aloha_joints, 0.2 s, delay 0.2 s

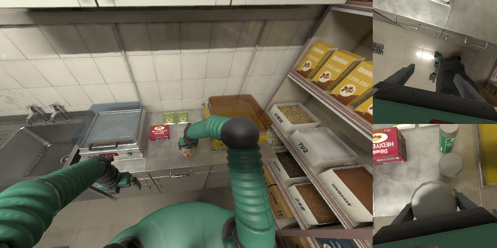R joints -2 39 16 106 -32 23 36, 550 -80 140, 27 3 -96, 9 -100 0, 89. L joints 4 -2 -8 142 0 39 -12, 307 251 233, 0 0 -100, 0 -100 0, 110. Torso joints 781. Camera 112 -10 885, 65 -9 -75, -14 -99 0
[0.078, -0.030, -0.135, 2.484, -0.006, 0.688, -0.209, 1.00, -0.042, 0.685, 0.272, 1.846, -0.551, 0.403, 0.621, 0.81, 0.781]

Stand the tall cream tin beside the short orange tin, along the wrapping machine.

[0.080, -0.030, -0.137, 2.486, -0.006, 0.685, -0.212, 1.00, 0.075, 0.702, 0.252, 1.914, -0.565, 0.316, 0.523, 0.64, 0.781]
